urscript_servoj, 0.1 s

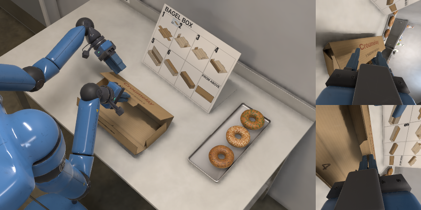R joints -35 9 109 -24 -82 -58, 551 4 123, 68 -1 -74, 74 -2 68, 8. L joints 9 34 66 56 -101 5, 634 119 137, 3 -82 -57, 2 -57 82, 50. Torso joints 681. Base. Camera -57 -720 1356, 44 39 -81, 67 -74 0
servoj([-0.6074, 0.1533, 1.9039, -0.4113, -1.4295, -1.0177]) # right
rq_move(232) # right
servoj([0.1560, 0.5987, 1.1462, 0.9781, -1.7663, 0.0792]) # left
rq_move(120) # left
set_torso([0.681])
set_base([0.000, 0.000, 0.0000])

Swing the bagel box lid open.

servoj([-0.6068, 0.1536, 1.9024, -0.4110, -1.4286, -1.0177]) # right
rq_move(230) # right
servoj([0.1042, 0.5788, 1.1766, 0.9774, -1.7286, 0.1170]) # left
